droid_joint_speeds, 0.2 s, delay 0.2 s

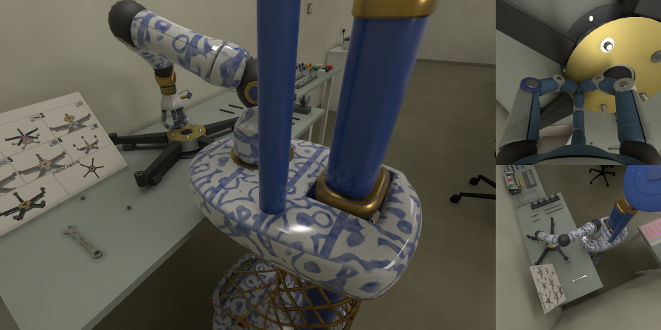R joints -19 66 -55 87 60 59 165, 572 -134 853, 1 -1 -100, -80 60 -1, 8, tips 0 -11 132, 10 6 134, -11 7 133. Torso joints 577. Base. Camera -230 452 1296, 49 -66 -56, -82 -58 -3

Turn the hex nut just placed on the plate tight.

[0.18, -0.19, 0.35, 0.00, -0.37, -0.21, -1.82, 0.88, 0.000, -0.018, 0.001, 0.026, 0.017, -0.003, -0.021, 0.015, -0.005, -0.001, 0.000, 0.000, 0.00]
